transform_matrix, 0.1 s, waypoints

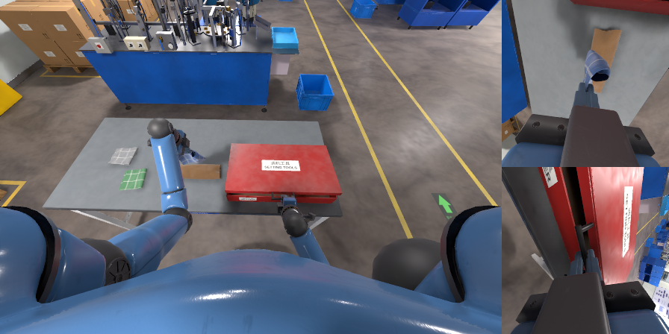R 388 -157 925, 70 -2 -71, 71 -2 70, 10. L 585 303 1044, 32 -2 -95, -95 3 -32, 3. Base. Head 0 58. Camera 102 0 1670, 53 0 -85, 0 -100 0
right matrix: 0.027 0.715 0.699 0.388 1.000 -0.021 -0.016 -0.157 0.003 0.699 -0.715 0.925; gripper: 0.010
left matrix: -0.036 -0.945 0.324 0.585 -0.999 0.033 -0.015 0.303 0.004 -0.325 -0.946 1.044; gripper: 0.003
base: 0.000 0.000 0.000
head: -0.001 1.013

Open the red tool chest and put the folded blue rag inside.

right matrix: 0.031 0.710 0.704 0.387 1.000 -0.020 -0.024 -0.158 -0.003 0.704 -0.710 0.934; gripper: 0.006
left matrix: -0.037 -0.948 0.317 0.583 -0.999 0.034 -0.016 0.303 0.004 -0.317 -0.948 1.045; gripper: 0.000
